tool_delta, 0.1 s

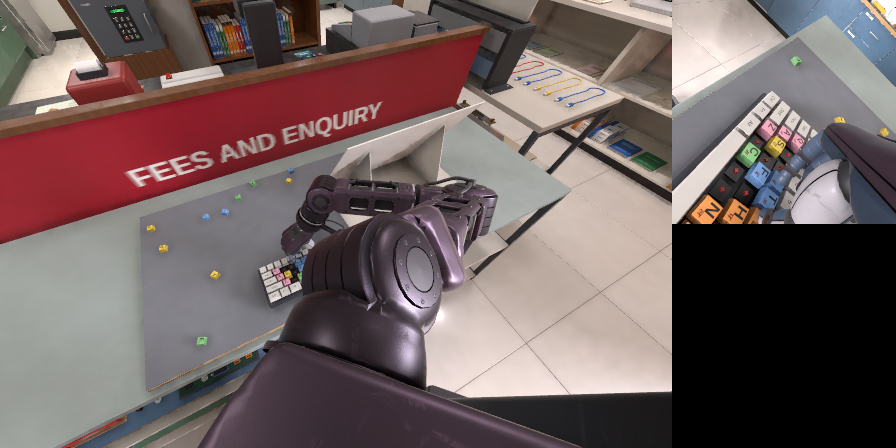R -84 560 297, 12 99 5, -89 13 -43, 13, tips 13 21 104, 13 57 105, 6 37 62, -9 34 56, -18 32 50. Base. Head -72 54. Camera 623, 0 81 58, 100 0 0

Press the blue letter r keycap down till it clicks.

R499499497500500501501t500500500i500502501m500500500r500500500l500500500 B500500500
